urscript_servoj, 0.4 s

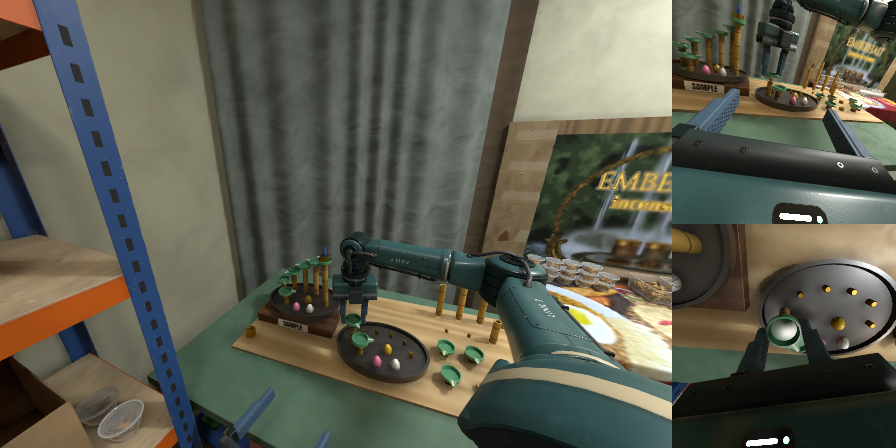R joints 79 68 -79 93 -94 91 -117, 465 -399 102, 0 0 -100, -61 -79 0, 42. L joints 28 22 -73 112 154 7 59, 344 -156 111, 33 -94 7, -94 -34 0, 110. Torso joints 354. Base. Head -38 18. Camera 103 -57 527, 75 -58 -31, -61 -79 0
servoj([1.3800, 1.1805, -1.3851, 1.6291, -1.6462, 1.5805, -2.0409]) # right
rq_move(157) # right
servoj([0.4943, 0.3859, -1.2817, 1.9526, 2.6901, 0.1276, 1.0313]) # left
rq_move(0) # left
set_torso([0.354])
set_base([0.000, 0.000, 0.0000])
set_head([-0.6618, 0.3129])

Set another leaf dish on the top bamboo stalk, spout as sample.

servoj([1.3709, 1.1834, -1.3880, 1.6302, -1.6502, 1.5690, -2.0418]) # right
rq_move(163) # right
